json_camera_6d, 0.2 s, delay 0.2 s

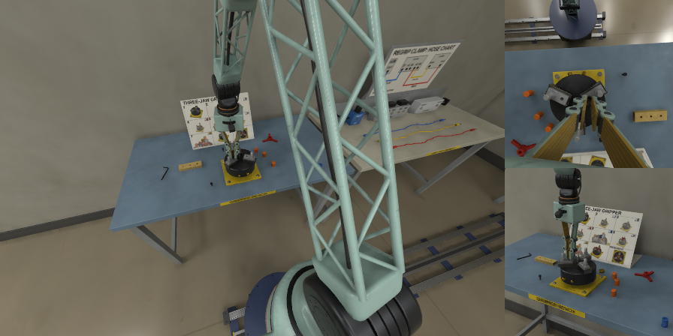R -100 -76 868, -1 67 74, -100 5 -6, 11. Camera 745, 0 -67 -74
{"arm": {"position": [-0.100, -0.076, 0.868], "rotation": [0.078, 0.740, -0.668, -0.997, 0.052, -0.059], "gripper": 0.011}}

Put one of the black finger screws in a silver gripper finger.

{"arm": {"position": [-0.095, -0.075, 0.868], "rotation": [-0.425, 0.674, -0.604, -0.905, -0.317, 0.283], "gripper": 0.000}}
